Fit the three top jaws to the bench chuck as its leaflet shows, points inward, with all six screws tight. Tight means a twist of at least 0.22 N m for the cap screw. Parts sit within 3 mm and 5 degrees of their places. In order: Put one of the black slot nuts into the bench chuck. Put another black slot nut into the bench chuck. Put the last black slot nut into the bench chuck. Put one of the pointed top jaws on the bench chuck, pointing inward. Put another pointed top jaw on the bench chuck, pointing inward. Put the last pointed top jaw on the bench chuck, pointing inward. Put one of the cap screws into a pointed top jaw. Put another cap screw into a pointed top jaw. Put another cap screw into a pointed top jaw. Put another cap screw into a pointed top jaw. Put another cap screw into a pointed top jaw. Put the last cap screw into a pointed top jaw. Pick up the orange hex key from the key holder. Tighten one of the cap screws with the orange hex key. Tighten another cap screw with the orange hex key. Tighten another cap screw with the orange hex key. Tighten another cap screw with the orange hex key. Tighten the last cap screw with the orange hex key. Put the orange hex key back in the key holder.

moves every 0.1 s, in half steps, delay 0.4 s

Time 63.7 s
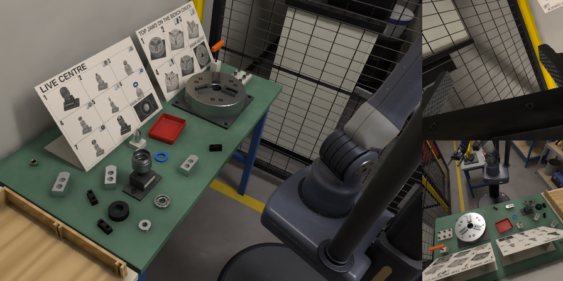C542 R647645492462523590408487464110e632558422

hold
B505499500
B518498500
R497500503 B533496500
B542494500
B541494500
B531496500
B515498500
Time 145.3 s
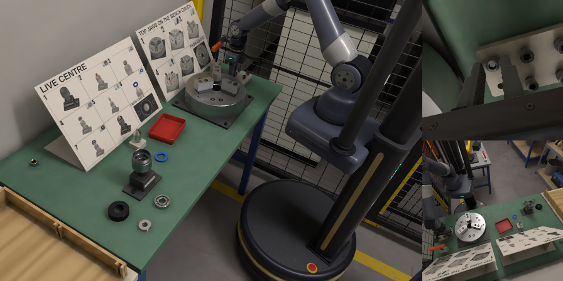C542 R546706591500600500549500587022e587583556

hold
hold
hold
R503478499
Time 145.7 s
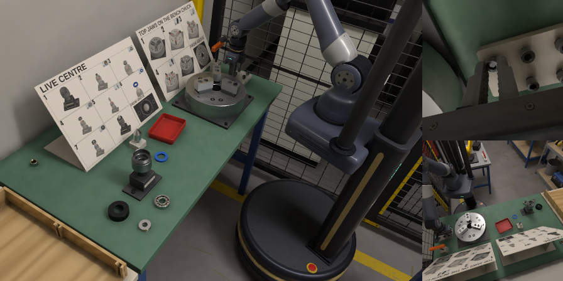C542 R546706591500600500549500587014e587583556

R503454497
R501428485
R497412470
R493408443
R488416420
R485430405
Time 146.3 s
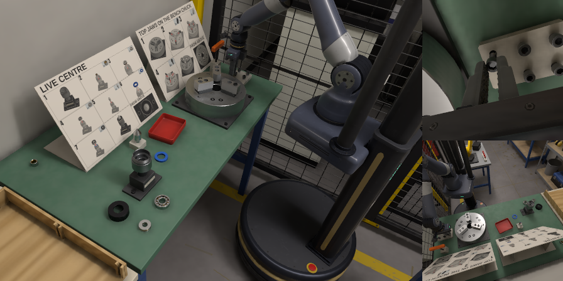C542 R546700590500600500549500587014e589580554

R485440396
R485452390
R485464390
R485482398
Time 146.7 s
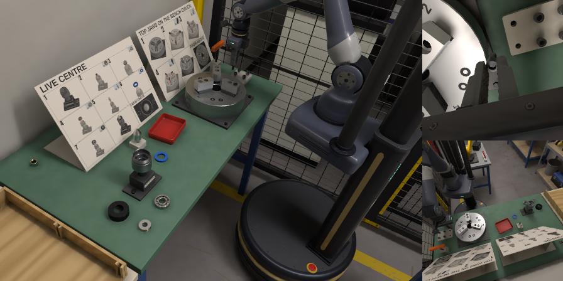C542 R544681576499600501549500587014e596569541

R487498416
R492510447
R497516476
R500512494
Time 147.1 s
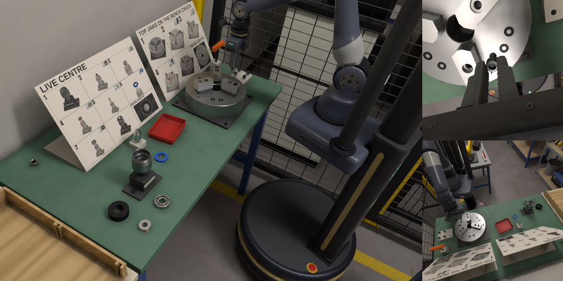C542 R540671552499600501549499587014e601562528

R501506498
hold
hold
hold
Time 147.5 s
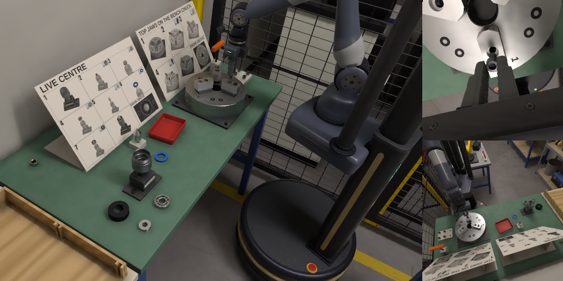C542 R538674543500600500549500587014e601562523

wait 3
R503498503
hold
R502500501
hold
hold
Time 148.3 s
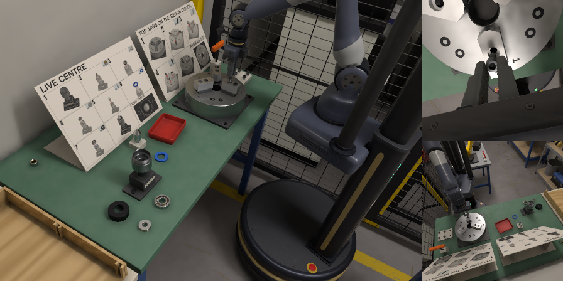C542 R538674542500600500549500587014e600562523

R502508501
R502520501
R502528501
R503528499
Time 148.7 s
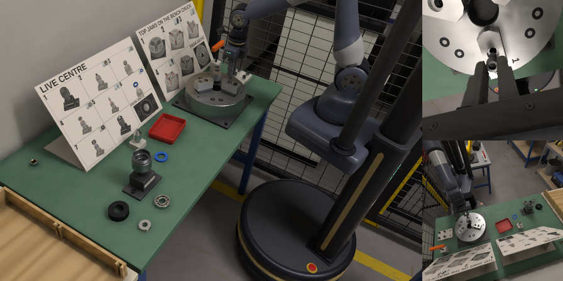C542 R538674543500600500549500587014e600562523

R502524501
R502518501
R502510501
R503504499
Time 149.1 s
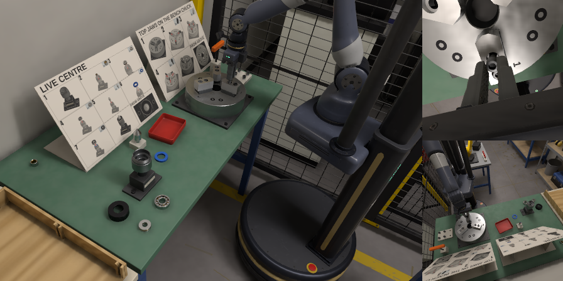C542 R538679543500600500549500587014e598563524

hold
hold
R502500501500500500510
R502500501500500500508
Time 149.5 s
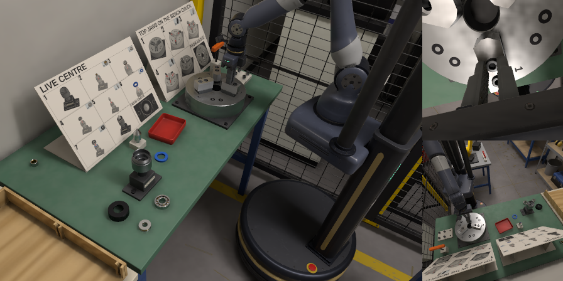C542 R538683543500600500549500587014e595565525

hold
hold
hold
hold
R504480506500504500500
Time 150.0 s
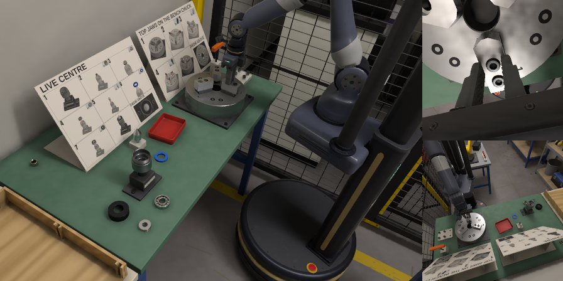C542 R538683543500600500549500587022e595565525

R507462517500510500500
R514466553500528500500
R523484592500548500500
R527504612500558500500
R529520617500560500500
R529532619500562500500
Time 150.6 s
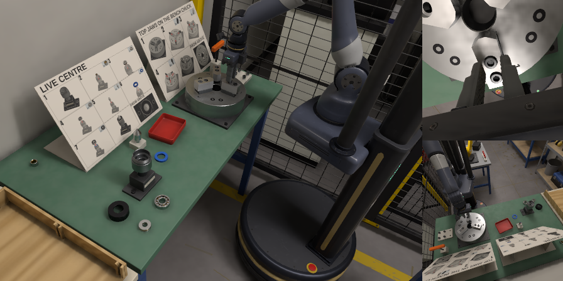C542 R539679544500600500552500585022e598563525

R527540616502560501500
R527552612502558501500
R525562603502554501500
R520570582501544498500
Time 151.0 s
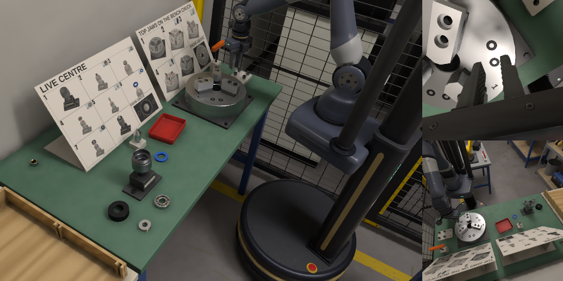C542 R544679567500600500582500557022e598565535

R514570559501532498500
R508554534502518501500
R505534512
R501516503
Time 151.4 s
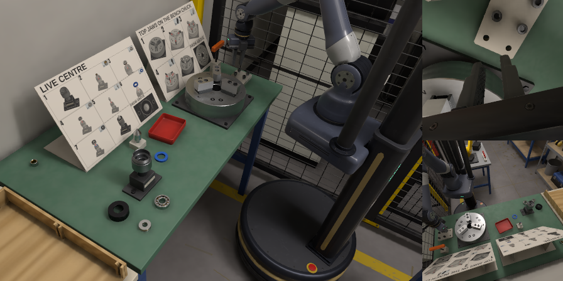C542 R549690591499600500599501517022e595574550

R502506501
hold
hold
hold
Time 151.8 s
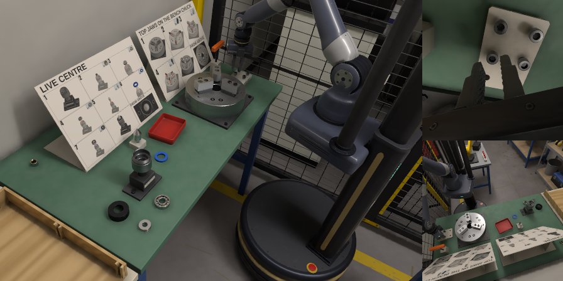C542 R551702600500600500600500501022e591582559

hold
hold
R501500496
hold
R501498498
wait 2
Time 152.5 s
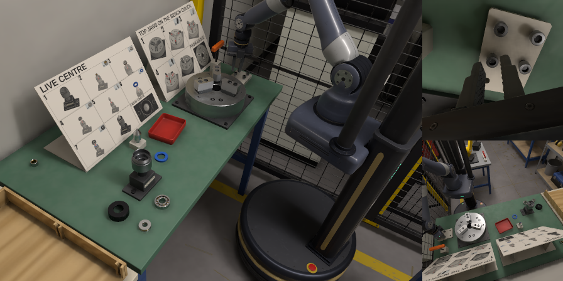C542 R551703600500600500600500501022e591583559

R502508501500502500500
R502518501
R502516501
R502506501
R502500501
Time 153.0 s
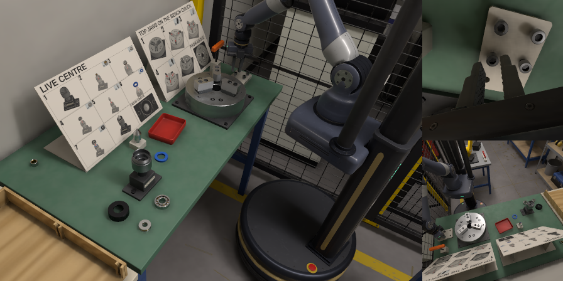C542 R551703600500600500600500501022e591583559

R503500499502500501488
hold
hold
hold
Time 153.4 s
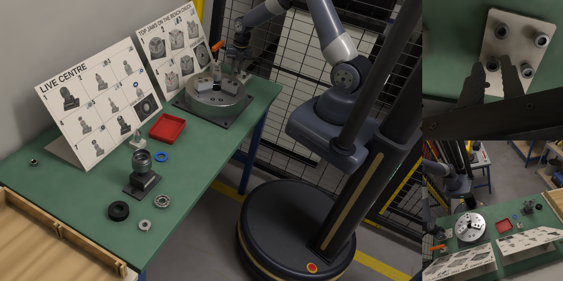C542 R551706600500600500600500500022e590584560

hold
hold
R500474500
R499448497
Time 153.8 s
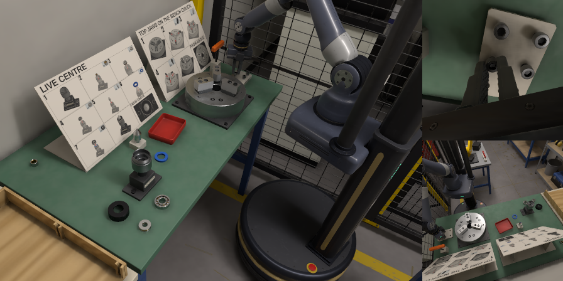C542 R551706600500600501600500500014e590584560

R487420481
R473404462
R459400445
R448408433
R440416426
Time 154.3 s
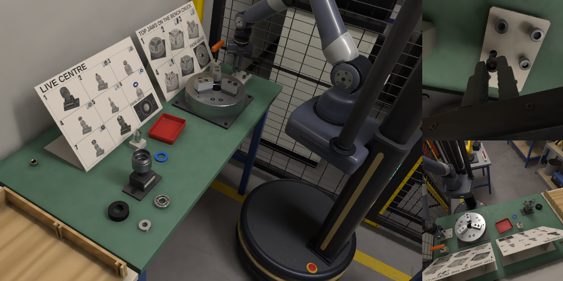C542 R550699600500600501600500500014e592581558

R436428420
R437458421497498501500
R444490427
R464514455
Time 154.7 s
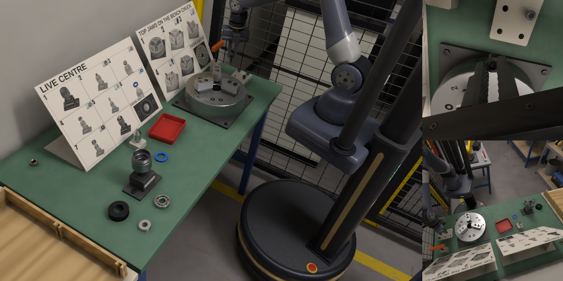C542 R540678586500600501600500500014e595572546

R487524483
R499518497
R503508499
hold
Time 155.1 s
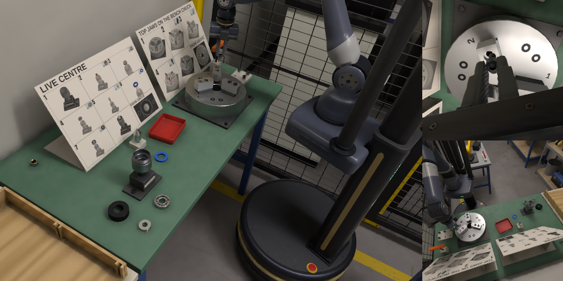C542 R527671570500600501600500501014e592570536

R502500501
hold
hold
hold
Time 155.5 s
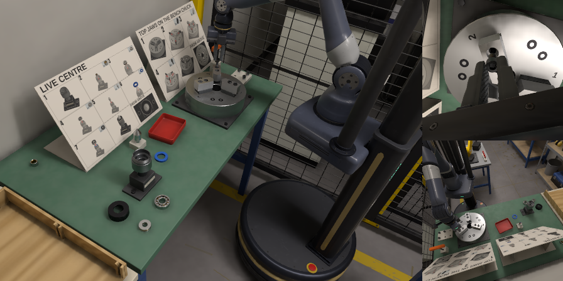C542 R526674569499600500600501501014e590571536

hold
R504498501
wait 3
R503510499
R503520499
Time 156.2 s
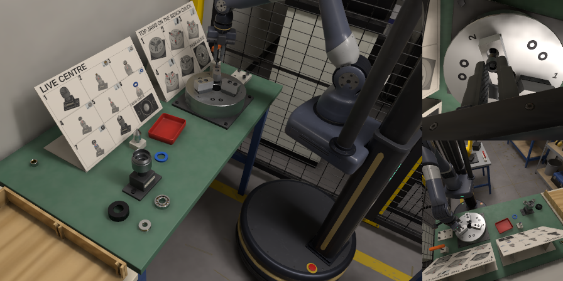C542 R526674569499600500600501501014e589571536

R502526501
R502528501
R503524499
R503516499
R503510499
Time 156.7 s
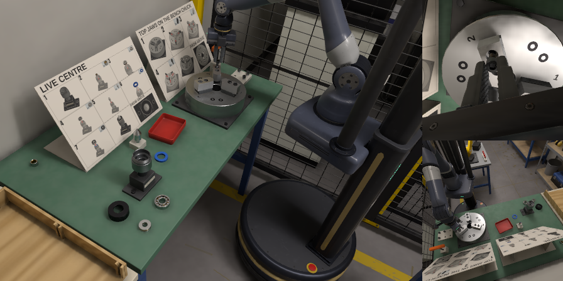C542 R526677569499600500600501501014e589572537

R502504501
R502500501
hold
hold
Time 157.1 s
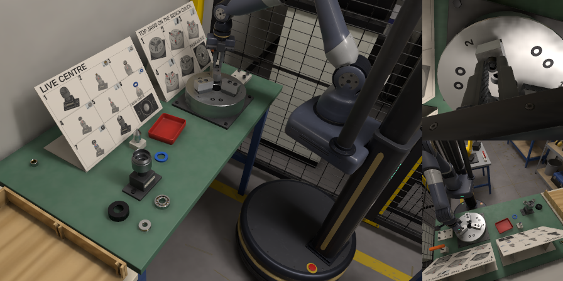C542 R526682569499600500600501501014e586574538

R502500501500500500510
R502500501500500500508
hold
R503498499
hold
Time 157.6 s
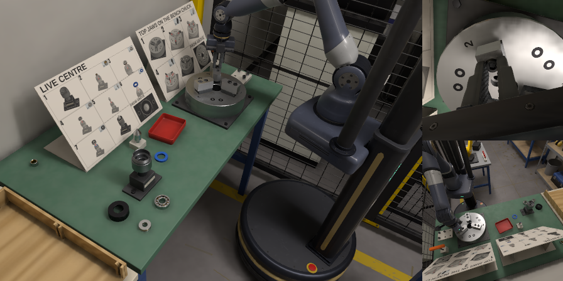C542 R526683569499600500600501501014e586574538

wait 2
R507480504
R516464509
R543478529
R574502551
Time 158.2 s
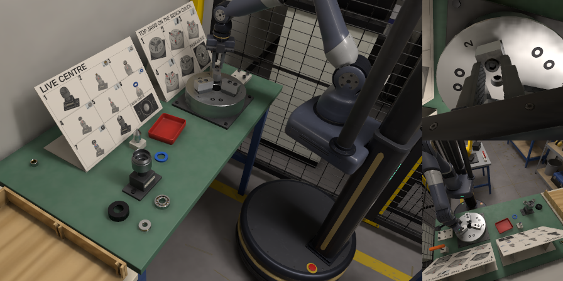C542 R526683569500600500600500501022e586574538

R589528563500502500500
R591544563
R588558560
R584566559
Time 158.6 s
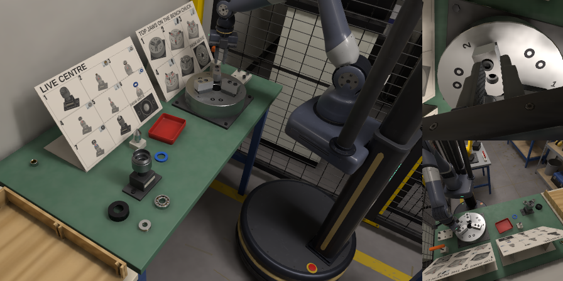C542 R530679572499600500600501501022e590571538

R567566547
R550560535
R532546519
R514528509
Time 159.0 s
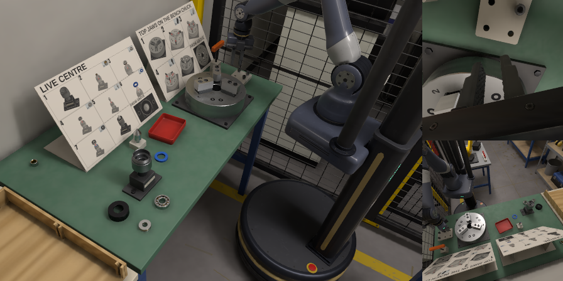C542 R549688586499600500600501501022e596571547

R506512502
R502506501
hold
hold
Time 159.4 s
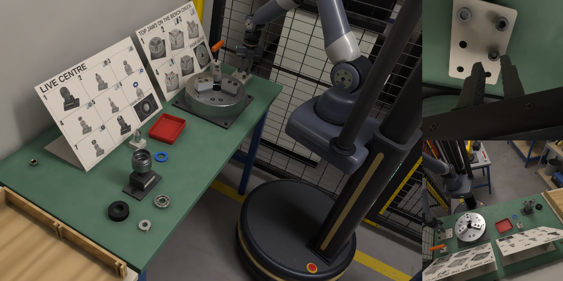C542 R561701594499600500600501501022e596577556

hold
hold
hold
R501498498
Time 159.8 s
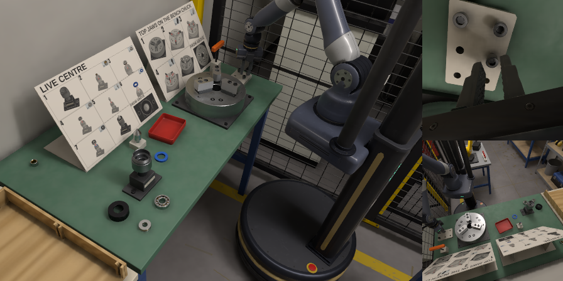C542 R561703595500600500600500501022e596578557

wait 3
R503510499
R503518499
R502516501
R502508501
hold
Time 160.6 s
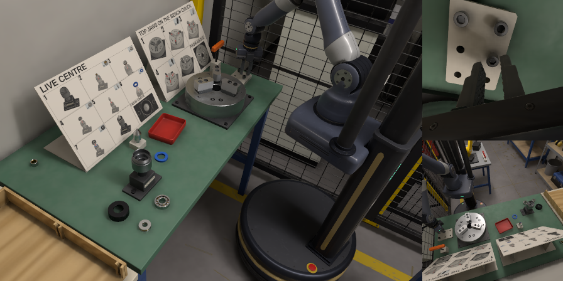C542 R561703595500600500600500501022e596578557

hold
R501498498500500500488
hold
hold
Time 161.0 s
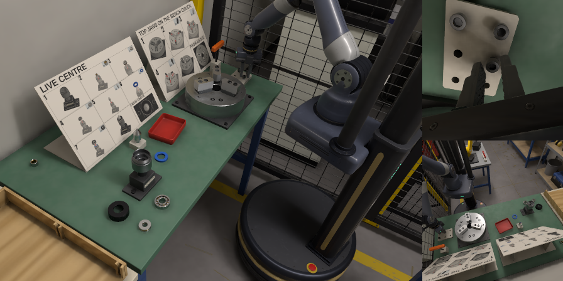C542 R561706595500600500600500501022e594580559

hold
hold
hold
R502478501
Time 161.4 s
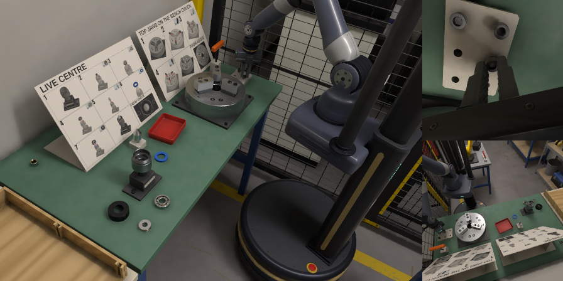C542 R561706595500600500600500501014e594580559

R499454497
R488430486
R471414472
R453410455
R442416445
R434424439
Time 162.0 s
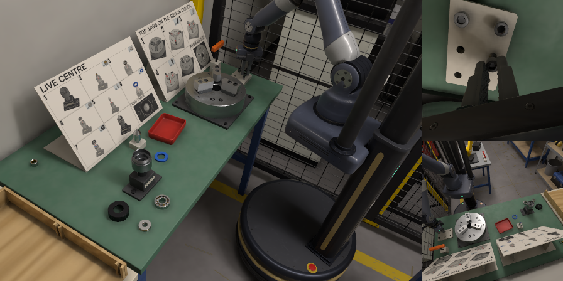C542 R561702595500600500600500501014e596577556

R427430434
R424440429500498500500
R424454429
R431482435
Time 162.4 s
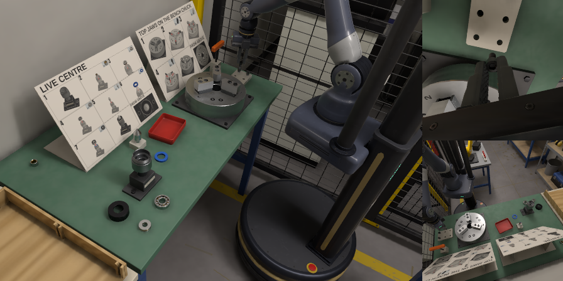C542 R551683586500600501600500500014e599569544

R445512449
R469524471
R490522491
R501514498
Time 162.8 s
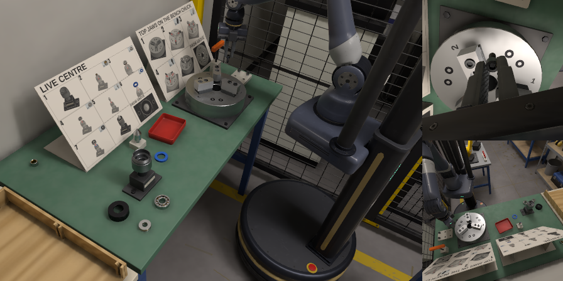C542 R534670570500600501600500501014e596566535

R502506501
hold
hold
hold
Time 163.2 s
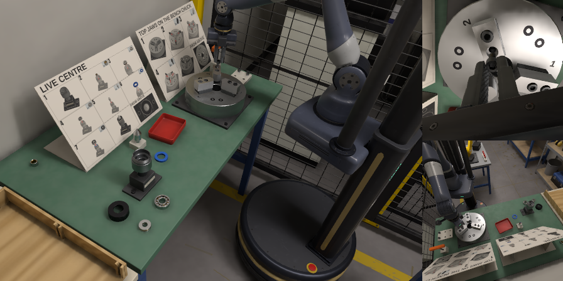C542 R526673563500600501600500501014e590569533

hold
hold
hold
R504498501
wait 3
R503510499
R503522499
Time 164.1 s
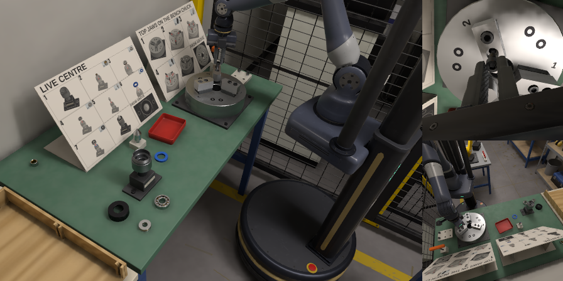C542 R526674563500600501600500501014e590570533

R503528499
R502526501
R502522501
R503518499
R503510499
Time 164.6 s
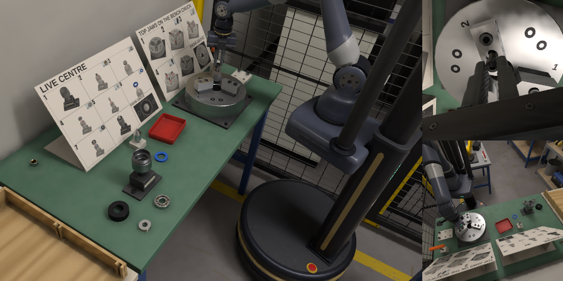C542 R526677563500600501600500501014e589571534

R502504501
hold
hold
R503500499499502502510
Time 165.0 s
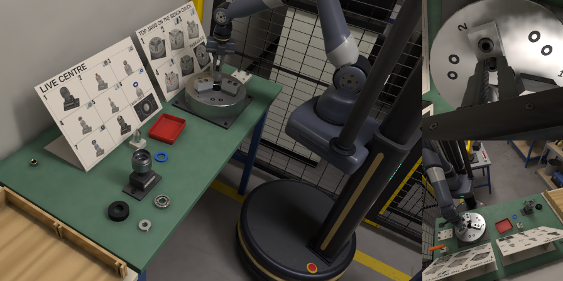C542 R526682563500600501600500501014e587573535

R503500499499502502508
R502500501500500500500
hold
hold
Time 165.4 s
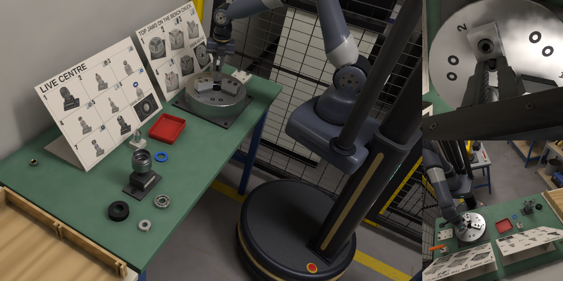C542 R526683563500600501600500501014e586573535

hold
R505480504500494500500
R511464512500484500500
R525472533500458500500
R537490554500430500500
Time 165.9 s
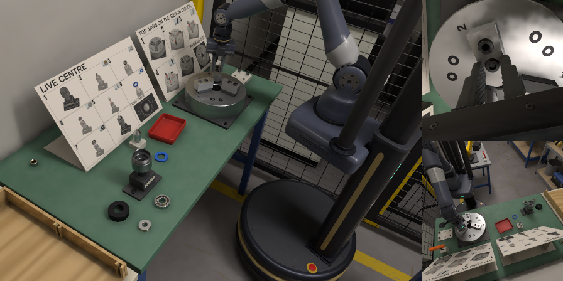C542 R526683563500600500600500501022e586573535

R546506565500414500500
R549516569500410500500
R547524570500410500500
R549528570500408500500
